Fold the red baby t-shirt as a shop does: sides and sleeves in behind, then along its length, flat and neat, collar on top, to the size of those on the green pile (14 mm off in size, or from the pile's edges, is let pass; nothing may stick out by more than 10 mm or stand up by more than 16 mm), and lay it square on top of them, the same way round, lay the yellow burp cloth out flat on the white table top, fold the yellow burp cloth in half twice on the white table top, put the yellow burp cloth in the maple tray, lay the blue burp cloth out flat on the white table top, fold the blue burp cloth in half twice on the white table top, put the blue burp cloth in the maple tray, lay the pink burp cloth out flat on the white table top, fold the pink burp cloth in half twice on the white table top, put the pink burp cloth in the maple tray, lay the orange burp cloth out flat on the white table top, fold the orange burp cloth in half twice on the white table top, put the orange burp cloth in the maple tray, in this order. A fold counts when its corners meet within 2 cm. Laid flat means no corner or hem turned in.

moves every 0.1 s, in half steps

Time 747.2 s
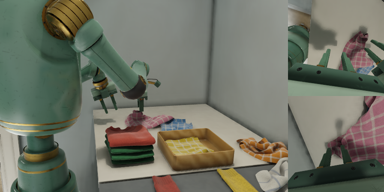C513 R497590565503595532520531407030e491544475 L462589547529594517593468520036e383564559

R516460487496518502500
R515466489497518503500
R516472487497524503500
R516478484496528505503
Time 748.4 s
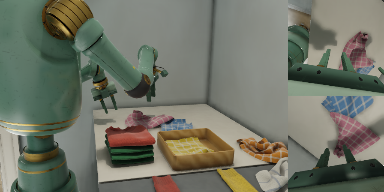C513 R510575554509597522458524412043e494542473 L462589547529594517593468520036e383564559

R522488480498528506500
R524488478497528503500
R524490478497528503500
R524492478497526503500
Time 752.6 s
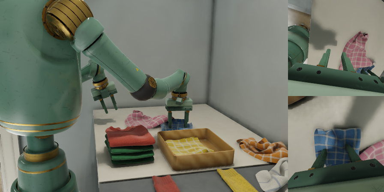C513 R539601526500600501400500491060e499543466 L462589547529594517593468520036e383564559

hold
hold
R500500500
R500502500
R501502498498494499500
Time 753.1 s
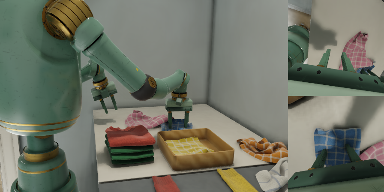C513 R539602526500600501400500491060e499543466 L462589547529594517593468520036e383564559

R505502497498488499500
R508502496498486499500
R508502496498484499500
R508500496498482499500
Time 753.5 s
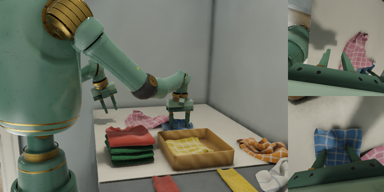C513 R540602526501600499402501480060e500542466 L462589547529594517593468520036e383564559

R508500496498480499500
R510502498500480497500
R511500496500478497500
R511500496497476497500
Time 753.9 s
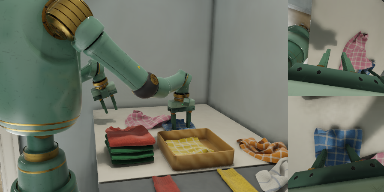C513 R542602525503600499406502465060e501541466 L462589547529594517593468520036e383564559

R511502496497476497500
R511500496497476497500
R512500495498474496500
R514500496498474496500
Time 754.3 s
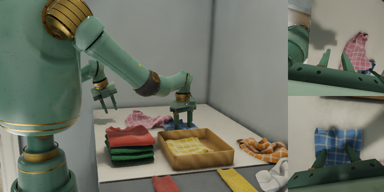C513 R545602525505600497414503450060e502539466 L462589547529594517593468520036e383564559

R514500496497472497500
R514500496497472497500
R514500496498472496500
R515500494498472496500
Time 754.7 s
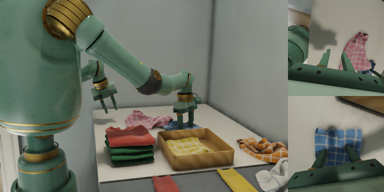C513 R548602524508600497428503430060e503538466 L462589547529594517593468520036e383564559

R514500496500472497500
R514500496500472497500
R514500496498472496500
R514500496498472496500
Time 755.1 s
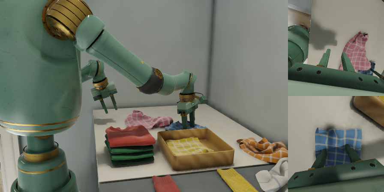C513 R551602523510599498445504416060e505537465 L462589547529594517593468520036e383564559

R514500496497474497500
R514500496497474497500
R513498498498474496500
R513498498498474496500
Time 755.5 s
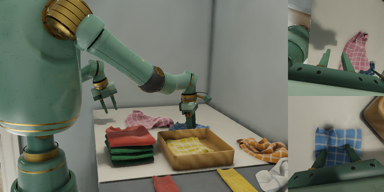C513 R554602522513599498464503407060e506536465 L462589547529594517593468520036e383564559

R513500498500476497500
R510500498500476497500
R510500498498478499500
R510500498498480499500
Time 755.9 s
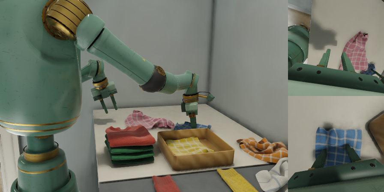C513 R556602522515599499480502402060e507535464 L462589547529594517593468520036e383564559

R510500498498480496500
R508498496498482496500
R508500496498482499500
R507500498498484499500
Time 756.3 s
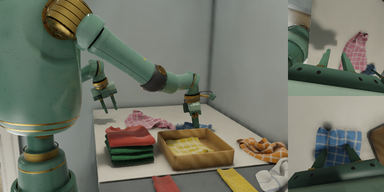C513 R558602521517599500494501400060e507534464 L462589547529594517593468520036e383564559

R506500500498488499500
hold
R501500498500498500500
hold
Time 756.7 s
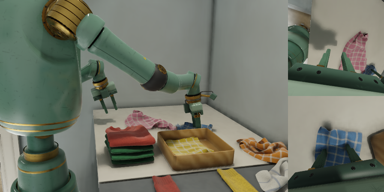C513 R560602521517599501502500400060e508534464 L462589547529594517593468520036e383564559

hold
R496480499500502500500
R493460499502504501500
R488454498500506503500
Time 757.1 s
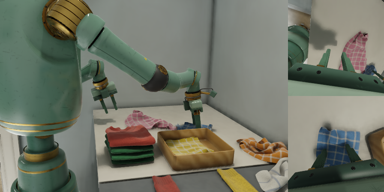C513 R559599521517599501501501400060e508534461 L462589547529594517593468520036e383564559

R483456499500506503500
R475462502502508504500
R467470501500512506496
R453476500500514506500
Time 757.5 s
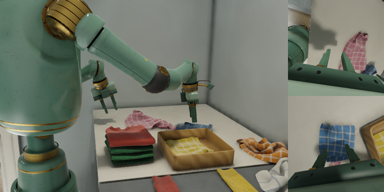C513 R554589521514599501494502400056e509535458 L462589547529594517593468520036e383564559

R440478499502514507500
R428482499501516508500
R421484501501516508495
R416488503501516508500
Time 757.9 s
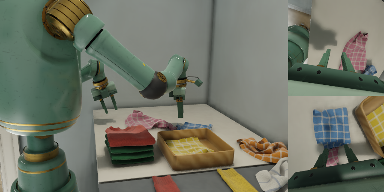C513 R539585521510600501482503402051e506539454 L462589547529594517593468520036e383564559

R413492500501518508500
R416496500502516507500
R419500500500516506496
R425506502499516507500
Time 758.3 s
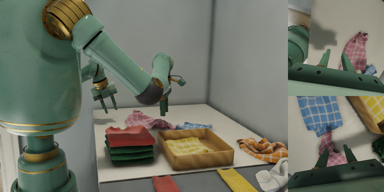C513 R521584521506600502470503405047e503543451 L462589547529594517593468520036e383564559

R429510503499516507500
R429516503499516504500
R432518503500516503500
R436522501500514503500
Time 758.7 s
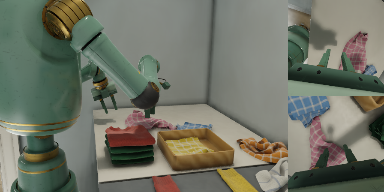C513 R507586522503600501460502409047e500546450 L462589547529594517593468520036e383564559

R443526499499512504500e473522501
R447526497499512504500
R450524497500510503495
R456522499499508502500
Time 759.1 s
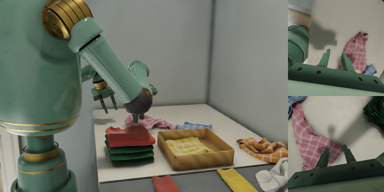C513 R495592522501600501451501413044e495551450 L462589547529594517593468520036e383564559

R464520499499508502500
R480512499
hold
hold
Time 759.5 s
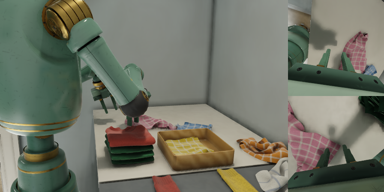C513 R489595521500600500447500415042e492552450 L462589547529594517593468520036e383564559

R491504498501500498500
R484508494504500498500
R484510491505500497500
R486512491505500497491
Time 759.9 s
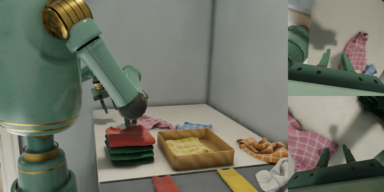C513 R486597520502600503447503415042e491554448 L462589547529594517593468520036e383564559

R492518494504500498500
R497518497
R498516499501500498500
R498514499
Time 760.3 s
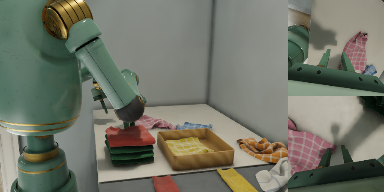C513 R485600520503600504447505415033e489555446 L462589547529594517593468520036e383564559

R500508500
hold
hold
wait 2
R500500503500500500493
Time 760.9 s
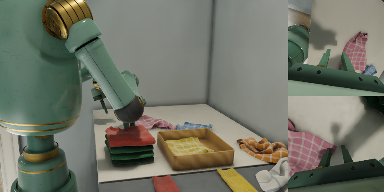C513 R485602520503600505447506415033e488555446 L462589547529594517593468520036e383564559

R502500504
R500498506500500500495
R500498506
R503500505500500500494
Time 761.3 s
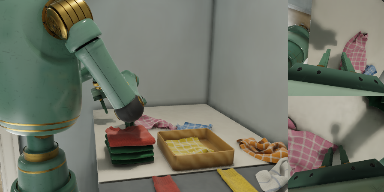C513 R485602521503600505447505415021e489555447 L462589547529594517593468520036e383564559

R503500505
R502498504502500501495
R502498504
R502500504500502500497
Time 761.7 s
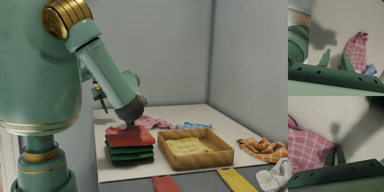C513 R486602522502600505447506415010e489555447 L462589547529594517593468520036e383564559

hold
hold
R500498500500500500495
R502500501
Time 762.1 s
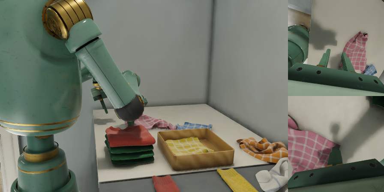C513 R486602522502600505446505416000e489555448 L462589547529594517593468520036e383564559

hold
hold
hold
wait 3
R502488504
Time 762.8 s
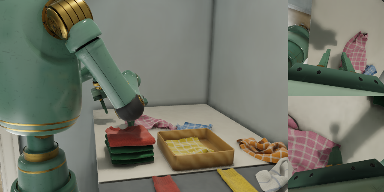C513 R487602523502600505446505416000e489555448 L462589547529594517593468520036e383564559

R505478507e501498511
R507468511500498500500e503496515
R507462514
R508460515
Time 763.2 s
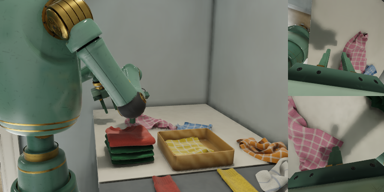C513 R488595525502600505447505415000e490554451 L462589547529594517593468520036e383564559

R510462513
R508468512
R508474509
R503484505
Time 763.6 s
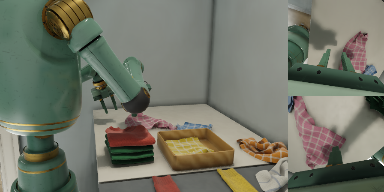C513 R490588528502600505447506415000e493551455 L462589547529594517593468520036e383564559

R502494501
hold
hold
R500504497498492499500
R500506494498486499514
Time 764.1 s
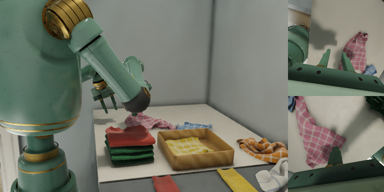C513 R490588528503600504449505414000e494550455 L462589547529594517593468520036e383564559

R500508494500482500509
R500508494500476500500
R498510493500474500500
R499512492500472500503
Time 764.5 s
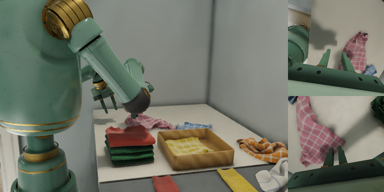C513 R490590526502600505464505407009e494551453 L462589547529594517593468520036e383564559

R499512492500470500500e495506490
R499510489498470499507e495506490
R499512489498470499500
R501512490500470500505
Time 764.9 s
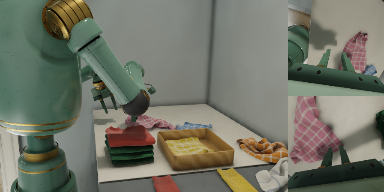C513 R490593524501600504487504401023e493552451 L462589547529594517593468520036e383564559

R501512490499472502500
R498510490498472499500
R499510492500474500500
R499510492500476500507
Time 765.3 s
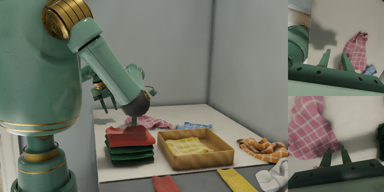C513 R490596522500600504509504400028e494552449 L462589547529594517593468520036e383564559

R498508493500480500500
R498506496500484500500
hold
R498500499500498500500
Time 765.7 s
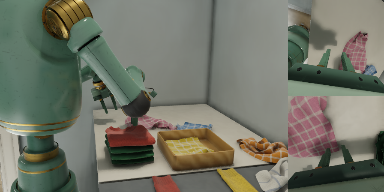C513 R490597521500600504521503402035e494552448 L462589547529594517593468520036e383564559

hold
hold
R500500500
R501506498
R501514498
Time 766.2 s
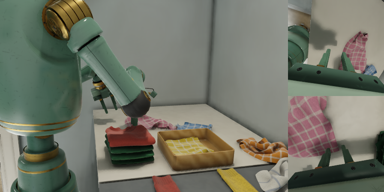C513 R490598521500600504521504402035e494552447 L462589547529594517593468520036e383564559

R500518500
R500518500499500502500
R500518500
R500516500
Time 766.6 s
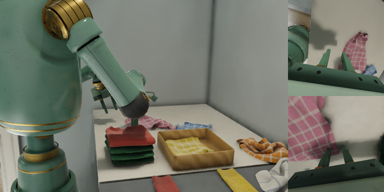C513 R490602521499600503521503402035e492553447 L462589547529594517593468520036e383564559

R500510500
R500506500
hold
R500504500
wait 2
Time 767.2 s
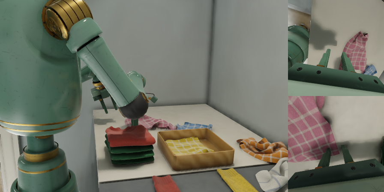C513 R490603521499600503521504402035e492553447 L462589547529594517593468520036e383564559

R500502497
R500502500498500499496
hold
R499502502500500500491
R499504504
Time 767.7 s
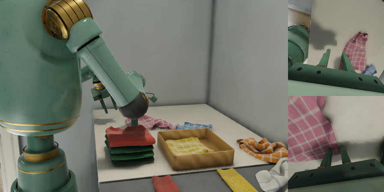C513 R490603522499600503521503402026e492553448 L462589547529594517593468520036e383564559

R499504504500500500496
R499502504
R497502503497500500495
R499502504
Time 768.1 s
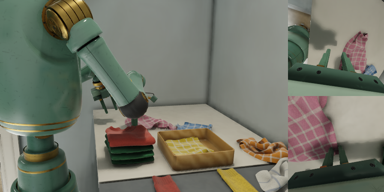C513 R490603523499600503521503402018e492553449 L462589547529594517593468520036e383564559

R499504504500500500495
R497504503
R497502503500500500496
R498504506
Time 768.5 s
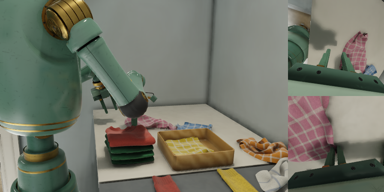C513 R490603524499600503521503402010e492553450 L462589547529594517593468520036e383564559

R498504506500500500497
R497502503
R497502503500500500495
hold
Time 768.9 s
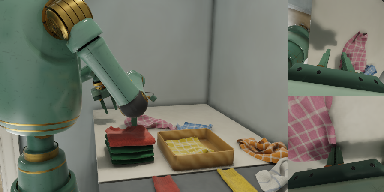C513 R489603525499600503521503402002e492553451 L462589547529594517593468520036e383564559

hold
R500504500
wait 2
R502490504498504499500
R504474511500506497500
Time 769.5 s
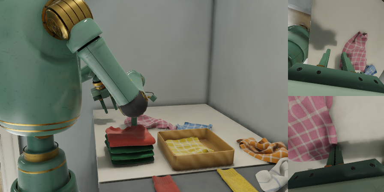C513 R490602525499600503520503402002e492553452 L462589547529594517593468520036e383564559

R506462515501508498500
R506456515501510498500
R506454518500512497500
R504454519500510497500
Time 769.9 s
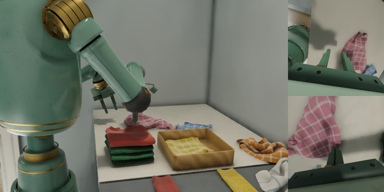C513 R491593529501600504512503401002e494550456 L462589547529594517593468520036e383564559

R504460517501508498500
R504470514501508498500
R502484507
R500494503
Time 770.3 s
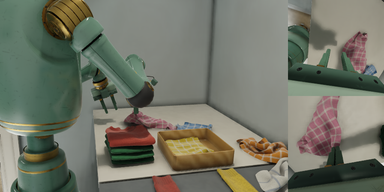C513 R492586532503600504507504400002e497547459 L462589547529594517593468520036e383564559

R500498500
hold
hold
R503486505500508500500
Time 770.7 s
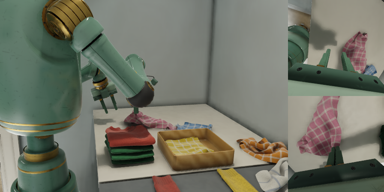C513 R492586532503600504506504400002e497547459 L462589547529594517593468520036e383564559

R505472512503516500500
R507464516504520501500e507488514
R511462517504522501500
R516462521506524500500
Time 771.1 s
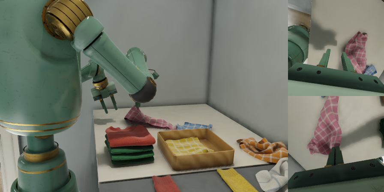C513 R494579535503600506493507400002e499544462 L462589547529594517593468520036e383564559

R519464524506526500500
R521468528506530500500
R521470531506530500500
R520478532507530498500
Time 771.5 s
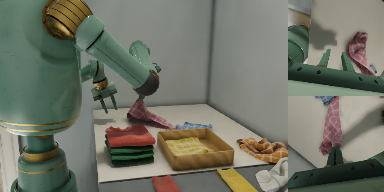C513 R499571542506599510469511406002e502539467 L462589547529594517593468520036e383564559

R520486535508530499500
R524488536510528501500e489498522
R527488536511526499500
R524492533510524498500
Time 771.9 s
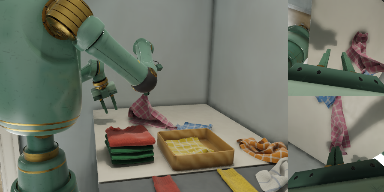C513 R504569550509598515450517415002e500537473 L462589547529594517593468520036e383564559

R524494531508522499500
R522494529508520499500
R519496524507516498500
R508498512504510498500
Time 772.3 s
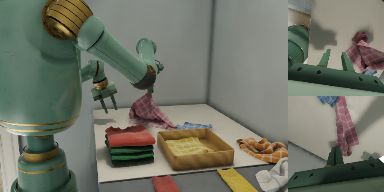C513 R509568556511598518439521423002e499536477 L462589547529594517593468520036e383564559

hold
R500500500
hold
hold
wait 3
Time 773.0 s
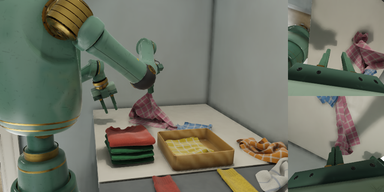C513 R509568556512598519438522425002e499536477 L462589547529594517593468520036e383564559

R505502507503506500500
R513506516506512500500
R516510521507514501500
R518514525510516501500
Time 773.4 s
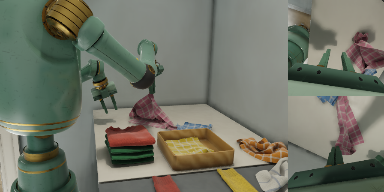C513 R511570559513597521433524430002e498535478 L462589547529594517593468520036e383564559

R520518530511520499500
R521524531511522499500
R521530531513522500500
R523534532513522500500
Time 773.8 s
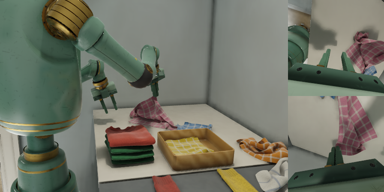C513 R516575566516595526423529444002e496535481 L462589547529594517593468520036e383564559

R524538531513522500500
R524540531513522500500
R521546528510518501500
R521550525509516502500
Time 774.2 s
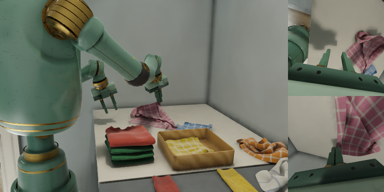C513 R521585573520593531415532459002e493534485 L462589547529594517593468520036e383564559

R519550524509516502500
R516550521509514502500
R514544517507512501500
R511538512506510500500
